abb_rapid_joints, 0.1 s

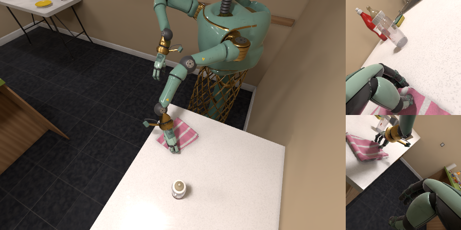R joints 114 17 61 113 64 42 -107, 383 29 133, 0 0 -100, 77 64 0, 36, tips 13 15 104, 18 64 105, 3 64 105. L joints 89 -4 -44 52 11 -46 96, 451 383 11, 2 1 -100, 21 -98 -1, 16, tips 13 -30 102, 18 -55 103, 4 -62 103. Torso joints 793. Camera 539 676 714, -19 -54 -82, -94 33 0
T_ROB_R: MoveAbsJ [114.3,16.6,61.0,113.2,64.1,42.4,-107.1], vmax, fine, tool0;
T_ROB_R: g_MoveTo 36.0;
T_ROB_R: Set_thumb [12.7,15.2,104.5];
T_ROB_R: Set_index [17.8,63.6,105.4];
T_ROB_R: Set_middle [3.3,64.0,105.2];
T_ROB_L: MoveAbsJ [89.0,-3.6,-44.2,52.2,10.8,-45.8,95.9], vmax, fine, tool0;
T_ROB_L: g_MoveTo 15.8;
T_ROB_L: Set_thumb [13.4,-29.9,101.5];
T_ROB_L: Set_index [17.7,-54.8,103.5];
T_ROB_L: Set_middle [3.5,-61.7,103.3];
Set_torso [793.3];

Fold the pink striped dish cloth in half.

T_ROB_R: MoveAbsJ [114.4,16.6,61.1,113.3,64.2,42.5,-107.1], vmax, fine, tool0;
T_ROB_R: g_MoveTo 36.7;
T_ROB_R: Set_thumb [12.2,14.3,104.7];
T_ROB_R: Set_index [17.7,63.6,105.3];
T_ROB_R: Set_middle [3.3,64.1,105.1];
T_ROB_L: MoveAbsJ [88.7,-4.0,-44.1,52.3,11.0,-45.7,96.2], vmax, fine, tool0;
T_ROB_L: g_MoveTo 0.9;
T_ROB_L: Set_thumb [14.4,-38.9,99.5];
T_ROB_L: Set_index [17.7,-47.8,102.5];
T_ROB_L: Set_middle [3.5,-54.7,103.3];
